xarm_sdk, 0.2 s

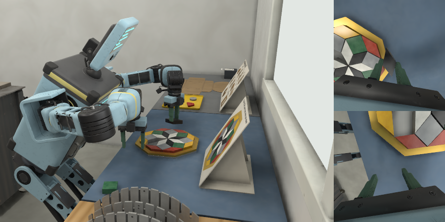R 355 -139 914, 0 0 -100, 100 9 1, 67. L 471 187 927, 0 0 -100, 45 89 0, 33. Base. Camera 704 -1259 1464, -17 93 -32, 98 19 1
right.set_servo_cartesian([355.0, -138.9, 914.4, 179.7, -0.2, 95.2])
right.set_gripper_position(521)
left.set_servo_cartesian([471.2, 186.7, 927.3, -180.0, -0.2, 153.4])
left.set_gripper_position(259)
base.move(0.0, 0.0, 0.0)

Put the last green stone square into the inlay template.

right.set_servo_cartesian([351.8, -190.9, 913.8, 180.0, 0.1, 97.2])
left.set_servo_cartesian([460.9, 149.6, 928.5, -180.0, -0.2, 158.9])
left.set_gripper_position(182)
base.move(0.1, 0.0, 0.0)
